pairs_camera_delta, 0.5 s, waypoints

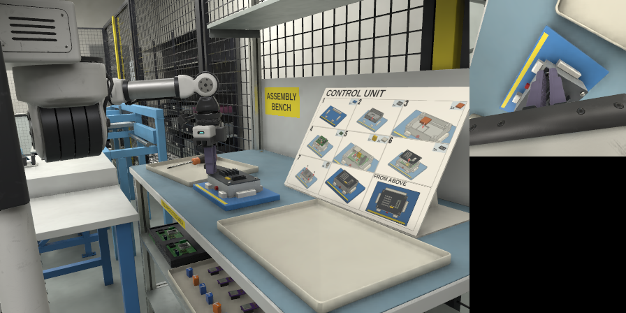R -64 33 992, 4 98 21, 30 -21 93, 7. Base. Camera 1145, -5 -98 -20

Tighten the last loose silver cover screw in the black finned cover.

position x=+0 y=+2 z=+1 rotation rx=+2.9 ry=+67.8 rz=+14.3 grip=-7 | base forward=-1 left=+0 turn_left=+0.0
